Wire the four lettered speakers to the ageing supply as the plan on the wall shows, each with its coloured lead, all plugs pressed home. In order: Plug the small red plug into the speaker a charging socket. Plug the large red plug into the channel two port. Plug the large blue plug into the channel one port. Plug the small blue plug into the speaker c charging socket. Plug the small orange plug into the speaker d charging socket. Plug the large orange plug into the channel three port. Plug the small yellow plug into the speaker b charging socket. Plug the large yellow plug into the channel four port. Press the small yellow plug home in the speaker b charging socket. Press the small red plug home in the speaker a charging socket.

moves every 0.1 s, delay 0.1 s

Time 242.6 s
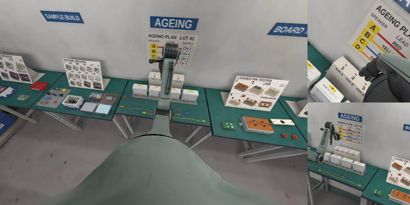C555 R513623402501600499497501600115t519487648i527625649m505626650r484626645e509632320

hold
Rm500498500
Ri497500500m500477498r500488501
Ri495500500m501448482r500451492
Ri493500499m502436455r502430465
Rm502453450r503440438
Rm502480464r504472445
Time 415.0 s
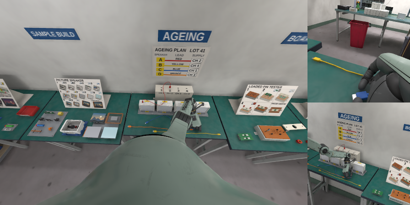C555 R601723343545589497496498400010t522536629i523578632m508553580r487550571e535631312

Rt500499499i500500499m500500507r500500505
hold
Rm500500503r500500502
hold
hold
hold
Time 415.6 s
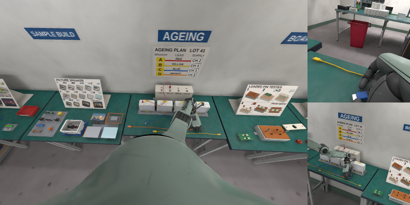C555 R601723343545589497496498400012t522534628i523579630m508553589r486549579e535631312

R498501500
R495501499
R494501499
R494501499
R495503499
R497505500
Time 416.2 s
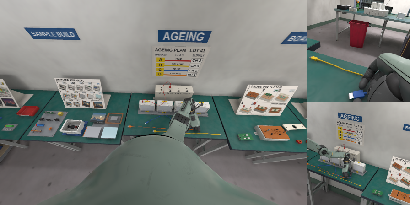C555 R599723343545589497496498400012t522534628i523579630m508553589r486549579e533634310

R498505501
R498506500
hold
hold
hold
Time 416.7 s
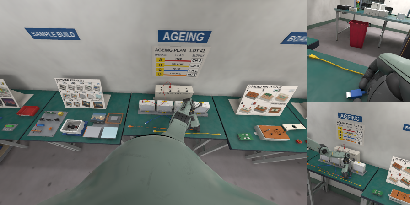C555 R598724344544590496497497400012t522534628i523579630m508553589r486548580e534632312

R500503500501499498500
R500501499501496498500r501500500
R500501499501492498500
R501501498501488498500r501500501
R501501497501485499500
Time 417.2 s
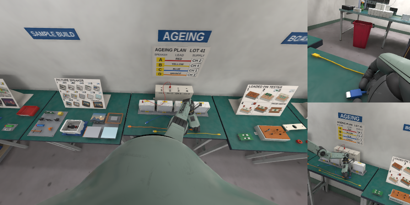C555 R598724343544590499504498400012t522534628i523579630m508553589r487548579e530639306

R501502497501482499500r500500501
R501501498501479498500
R500502499500483499500
R499503499500491499500
R500503500500496499500
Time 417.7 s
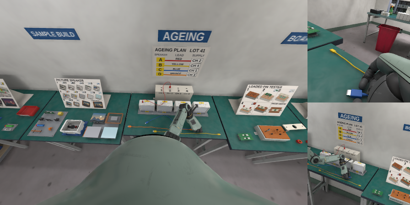C555 R598725343542590514535498406012t522534628i523579630m508553589r487548580e521653289

Rt499500501
hold
hold
Rt499499501
R500503499t499501501i500498500
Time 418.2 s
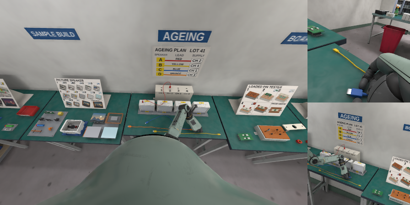C555 R598725343542589516538499408012t523535628i523579630m508553589r487548580e520654288

Rt499504501i500495500
hold
Ri500495500
Ri501495500
Rt499502500i501495500
Rt499502500i501495500
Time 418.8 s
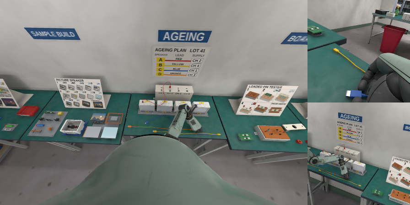C555 R598725343542589516538499408006t523538629i524573631m508553589r487548580e520654288

Rt499499499i500499499r499500499
Rt499502499i500498498m500500498r499500497
Rt500504498i501496497m500500496r500500496
Rr500500496
Rt500505499m500500496r500500496
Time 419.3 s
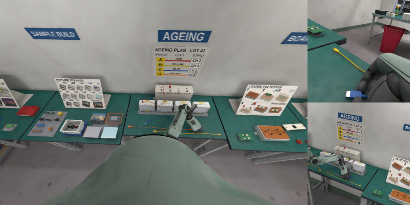C555 R598725343542589516538499408005t523538628i524570630m508553587r486548578e520654288

Rt499505499i500496498m500500496r500500497
Rm500500496r500500497
Ri500495499m500500496r500501497
Rm500500496r500501497
R500502499
